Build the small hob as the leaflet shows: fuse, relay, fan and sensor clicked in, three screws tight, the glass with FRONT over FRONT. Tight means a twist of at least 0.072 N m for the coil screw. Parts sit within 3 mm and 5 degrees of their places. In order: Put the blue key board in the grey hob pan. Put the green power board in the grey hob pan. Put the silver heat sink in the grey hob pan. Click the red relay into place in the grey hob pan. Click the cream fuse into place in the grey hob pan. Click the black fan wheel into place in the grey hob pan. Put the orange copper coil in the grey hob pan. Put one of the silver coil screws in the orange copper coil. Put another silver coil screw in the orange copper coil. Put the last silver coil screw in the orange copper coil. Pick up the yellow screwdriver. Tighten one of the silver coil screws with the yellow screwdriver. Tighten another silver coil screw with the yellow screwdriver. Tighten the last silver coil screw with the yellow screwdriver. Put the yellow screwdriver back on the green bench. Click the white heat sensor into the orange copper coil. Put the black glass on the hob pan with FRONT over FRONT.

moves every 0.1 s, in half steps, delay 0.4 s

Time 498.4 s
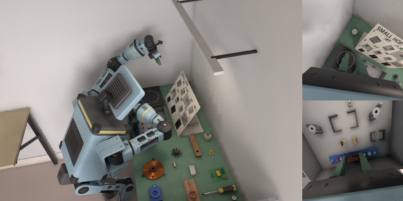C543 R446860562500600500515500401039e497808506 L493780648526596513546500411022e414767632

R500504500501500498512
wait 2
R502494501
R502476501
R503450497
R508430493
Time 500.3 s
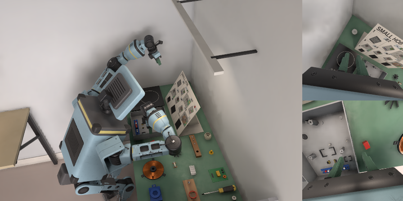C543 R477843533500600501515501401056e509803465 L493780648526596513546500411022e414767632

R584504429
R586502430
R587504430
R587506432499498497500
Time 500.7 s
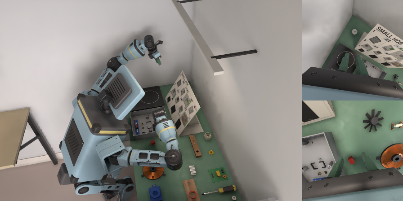C543 R494843517500600500516500401056e506804443 L493780648526596513546500411022e414767632

R588506433
R589506436e480498462
R591508437500498500500e486496474
R591508437e491498482
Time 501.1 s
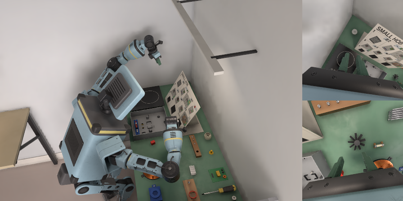C543 R513844501500600500517500401056e501806428 L493780648526596513546500411022e414767632

R591508437e492502485
R590506438e496500494
R591508437e501502503
R591508437498498499500e508498512
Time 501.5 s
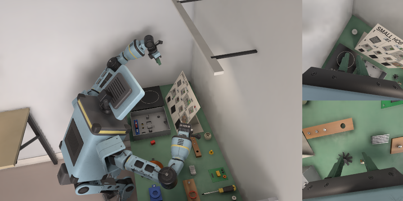C543 R532846487499600500518500402056e497806421 L493781648526596513546500411022e414768632

R590508438
R590508438
R586510443
R576516449
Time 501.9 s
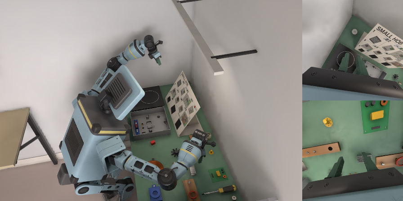C543 R552847472499600501519501402056e498806421 L493780648526596513546500411022e414767632

R559526463
R536536479
R517536492
R506530501499498497500
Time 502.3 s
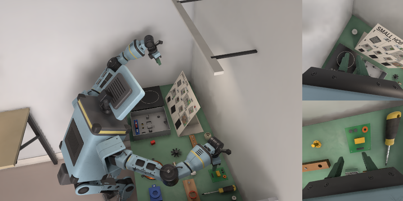C543 R570850459499600501519501402056e501806428 L493780648526596513546500411022e414767632

R502518501
hold
hold
hold
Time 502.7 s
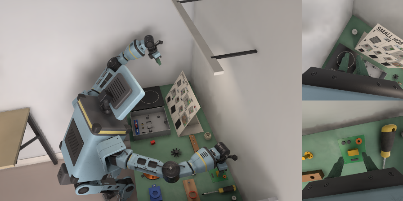C543 R575857456500600500520500402056e503808432 L493780648526596513546500411022e414767632

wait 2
R504506500500506500494
R509514500500510500500
R507522499500508500500
R504524500500504500500
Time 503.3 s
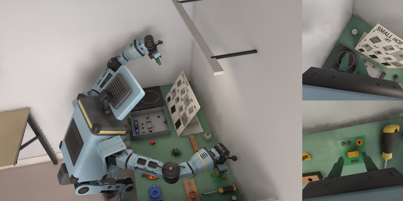C543 R575858456500600500520500402056e503809431 L493780648526596513546500411022e414767632

R503522499
R500516500
hold
hold
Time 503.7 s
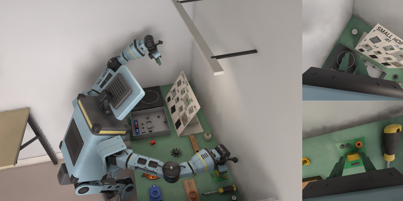C543 R576862456500600500514500401050e503810433 L493780648526596513546500411022e414767632

R500500500
R500500500500502500460
R500500500500502500460
R500500500500500500460
R500500500500500500464
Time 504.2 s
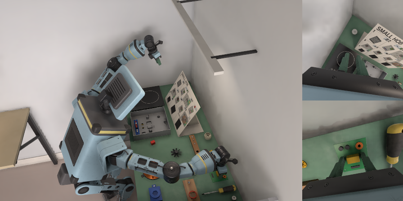C543 R576864456500600500514500401050e503811433 L493780648526596513546500411022e414767632

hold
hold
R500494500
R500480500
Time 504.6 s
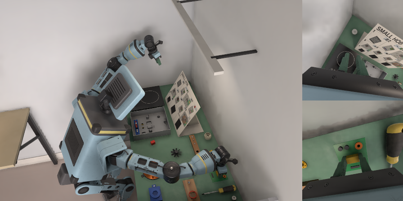C543 R576864456500600500513500401035e503811433 L493780648526596513546500411022e414767632

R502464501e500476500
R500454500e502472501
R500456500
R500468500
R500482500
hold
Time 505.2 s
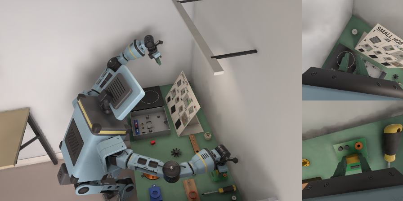C543 R577859456500600500514500401036e503807433 L494780648526596513546500411022e414767632

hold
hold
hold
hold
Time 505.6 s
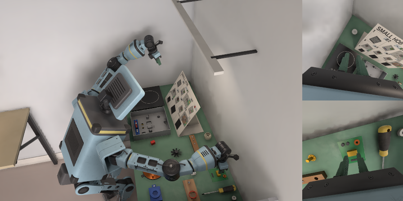C543 R576853456500600500513500401011e504806434 L493780648526596513546500411022e414767632

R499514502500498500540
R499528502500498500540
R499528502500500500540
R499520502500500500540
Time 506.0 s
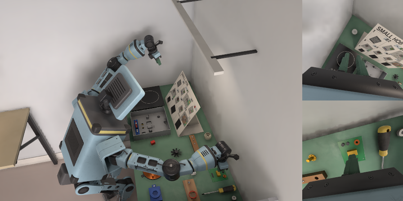C543 R576853456500600500514500401000e504806434 L493780648526596513546500411022e414767632

R500510500500500500528
R500504500
hold
hold
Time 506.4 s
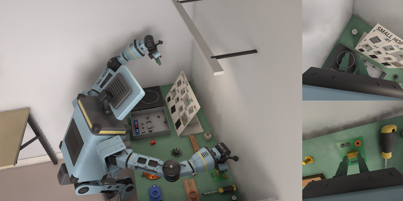C543 R576858456500600500514500401042e503808433 L494780648526596513546500411022e414767632

hold
R500514500500500500495
R503528499
R503530499
R500520500
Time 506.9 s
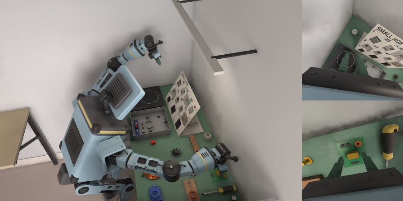C543 R576859456500600500514500401055e503808433 L493780648526596513546500411022e414767632

R498510499
hold
R500500500
R500500500500498500460
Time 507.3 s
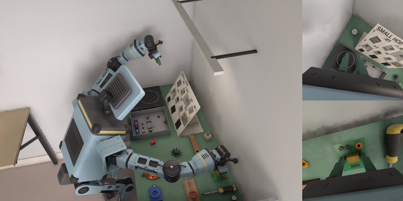C543 R577864456500600500514500401050e503811434 L494780648526596513546500411022e414767632

R500500500500498500460
R500500500500500500460
R500500500500500500463
R500498500
R500488500
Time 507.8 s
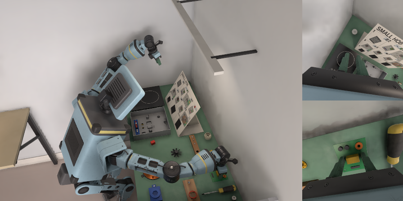C543 R577864456500600500515500401044e503811433 L493780648526596513546500411022e414767632

R502472501
R500458500
R500452500
R501460498
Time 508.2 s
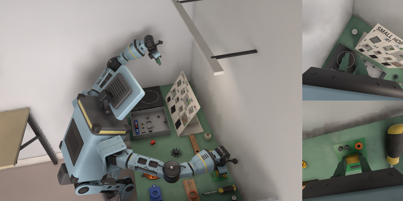C543 R576864456500600500515500401035e503810433 L493780648526596513546500411022e414767632

R500476500
R500488500
hold
hold
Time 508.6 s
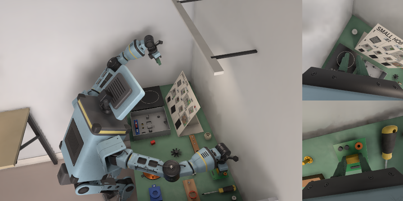C543 R577855456500600500515500401035e504807434 L493780648526596513546500411022e414767632

hold
hold
R487494509
R470488521
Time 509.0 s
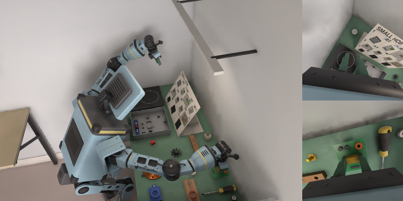C543 R577853456500600500515500401035e504806434 L493780648526596513546500411022e414767632

R449478534e485494462
R433472544e482490458
R423468552
R418468557
R415472560
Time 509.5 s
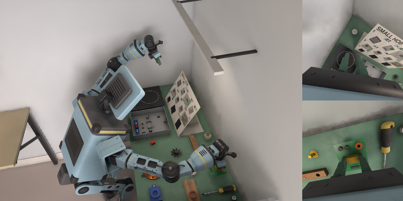C543 R571851460500600500515500401035e502806429 L494780648526596513546500411022e414767632

R412480561
R412486561
R412492561e500494500
R411496563e500494500
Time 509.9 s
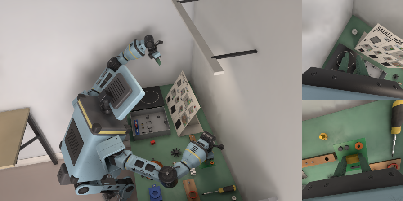C543 R553844472501600499515499401035e498805422 L493780648526596513546500411022e414767632

R411498563
R413500563
R413500563
R418500568502500501500
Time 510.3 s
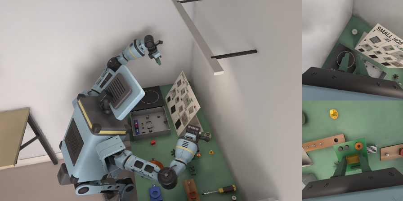C543 R535842485501600499515499401035e498804421 L493780648526596513546500411022e414767632

R422502572e523496550
R428504579e526492563
R436504585
R444504591
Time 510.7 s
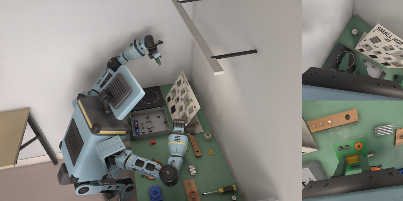C543 R516842499501600499515499401035e501805427 L493780648526596513546500411022e414767632

R452506594
R462508597
R468508598502500501500e509498599
R471508595e503494594
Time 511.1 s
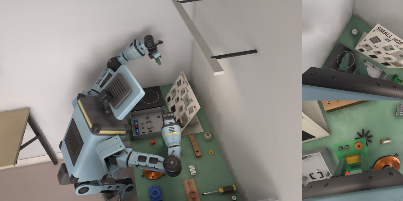C543 R502843518501600499515499401035e507804444 L493780648526596513546500411022e414767632

R472506588
R477504573
R483506556
R489504537
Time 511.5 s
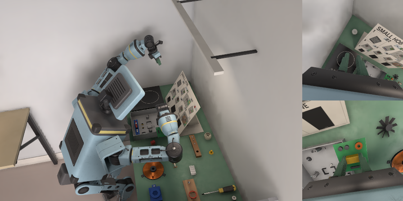C543 R495845539500600500515500401035e509804466 L494780648526596513546500411022e414767632

R494502523
hold
hold
R500498500
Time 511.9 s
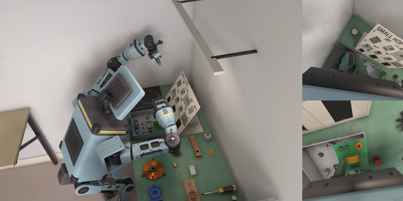C543 R491846552500600500515500401035e507804479 L493780648526596513546500411022e414767632

hold
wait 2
R500518500
R500536500
R500544500
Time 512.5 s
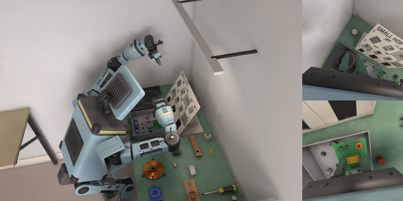C543 R491846553500600500515500401035e507804480 L493780648526596513546500411022e414767632

R498542499500502500500
R498534499
R500526500
R500522500
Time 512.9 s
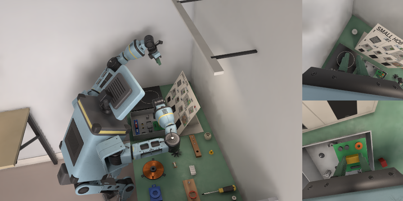C543 R491852553500600500515500401035e507808480 L493780648526596513546500411022e414767632

R500520500e500504500
R500516500
R500510500
hold
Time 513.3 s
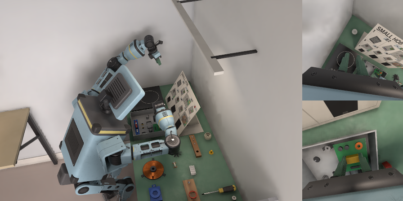C543 R491859553500600500514500401035e507812479 L493780648526596513546500411022e414767632

R500502500
hold
hold
hold
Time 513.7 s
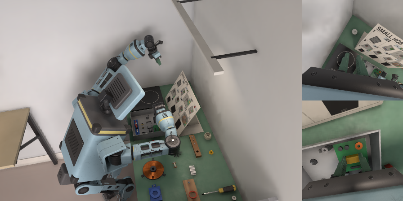C543 R490861553500600500514500401035e507812479 L493780648526596513546500411022e414767632

R500502500500500500515
R500502500500500500512
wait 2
R500492500
R500474500
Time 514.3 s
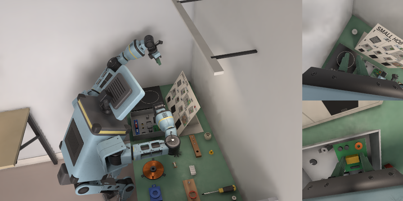C543 R491861553500600500514500401050e507812479 L493780648526596513546500411022e414767632

R501450498500498500500
R502430496
R506428483500492500503
R511444463500482500500
R518466442500474500500e508478440
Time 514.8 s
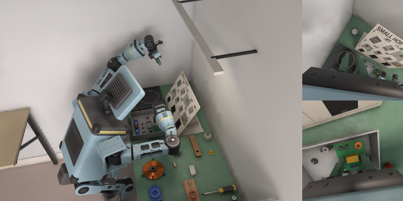C543 R491858553500600500514500401047e507809479 L494780648526596513546500411022e414767632

R524486425500468500500
R525498417500464500500
R526502415497462501500
R526500415497462501500
